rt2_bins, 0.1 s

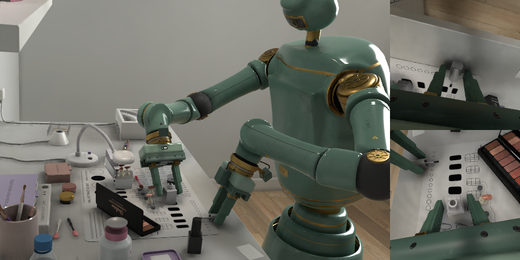R 561 143 775, -13 64 -76, 98 19 0, 44. L 466 250 758, 35 0 -93, 0 100 0, 33. Camera 824 1130 1243, -29 -91 -28, -96 27 10

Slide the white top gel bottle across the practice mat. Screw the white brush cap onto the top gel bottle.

0 128 128 128 128 128 128 153 128 128 128 128 128 128 176
